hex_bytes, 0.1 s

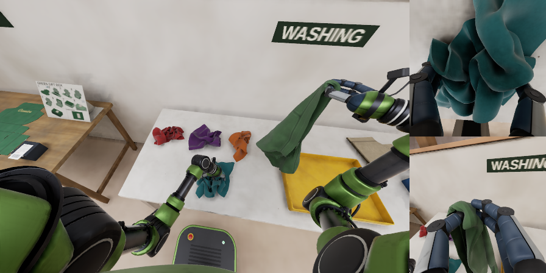R 400 249 393, -15 17 97, 99 0 15, 0, tips 0 -15 143, 12 -3 144, -12 -4 145. L 52 856 339, 1 100 9, 99 0 -14, 122, tips 0 70 145, 12 -69 147, -12 -69 147. Base. Head 8 52. Camera 889, 0 79 61, 100 0 0

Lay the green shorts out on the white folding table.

800800800800800800FFF8008008008008008008008008007FD800822800800800084800800800800800800800800800800800800800800
